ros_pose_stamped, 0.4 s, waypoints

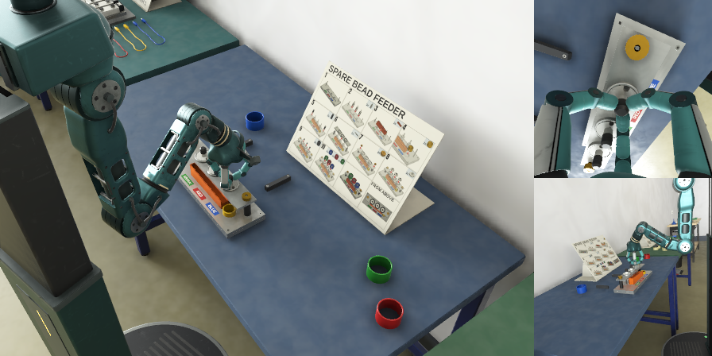R 380 -32 90, 1 0 -100, -90 44 0, 13, tips 0 -16 135, 12 7 135, -13 7 135. Base. Camera -346 -779 1078, 55 47 -69, 64 -77 -1
pose: {position: {x: 0.3802, y: -0.0325, z: 0.0900}, orientation: {x: -0.529, y: 0.849, z: -0.001, w: 0.002}}
gripper: {position: 0.0131}
thumb: {thumb_x: 0.0000, thumb_y: -0.0162, thumb_z: 0.1350}
index: {index_x: 0.0118, index_y: 0.0068, index_z: 0.1349}
middle: {middle_x: -0.0128, middle_y: 0.0074, middle_z: 0.1348}
base: {forward: 0.0000, left: 0.0000, turn_left: 0.000}

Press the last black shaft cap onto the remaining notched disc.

pose: {position: {x: 0.3807, y: -0.0333, z: 0.0903}, orientation: {x: -0.529, y: 0.849, z: 0.000, w: 0.000}}
gripper: {position: 0.0190}
thumb: {thumb_x: 0.0000, thumb_y: -0.0187, thumb_z: 0.1352}
index: {index_x: 0.0141, index_y: 0.0080, index_z: 0.1354}
middle: {middle_x: -0.0151, middle_y: 0.0085, middle_z: 0.1352}
base: {forward: -0.0001, left: 0.0000, turn_left: -0.001}
